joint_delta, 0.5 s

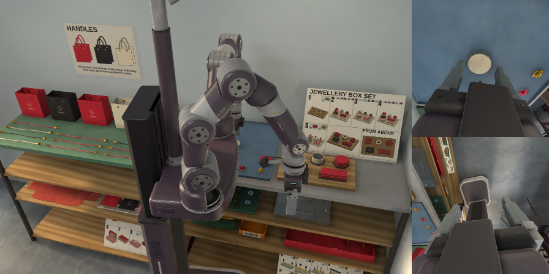R joints -15 1 29 120 0 31 15, 329 -117 251, 0 0 -100, 0 -100 0, 94. L joints 84 38 36 102 4 4 -97, 95 498 50, 0 -1 -100, -15 -99 1, 70. Torso joints 785. Base. Camera 246 -1033 1122, -15 81 -57, 99 15 -6

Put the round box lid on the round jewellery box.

R500500500500499500501500 L499514502492484490517500 B500500500
